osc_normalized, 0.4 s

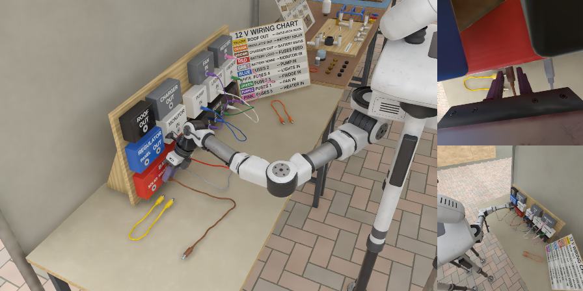R 863 300 65, 39 33 -86, 1 -93 -36, 27. Base. Camera 145 1166 1051, 39 -69 -61, -88 -46 -4

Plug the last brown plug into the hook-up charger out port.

[-0.049, -0.029, 0.062, 0.000, 0.000, 0.000, 0.50, 0.000, 0.000, 0.000]
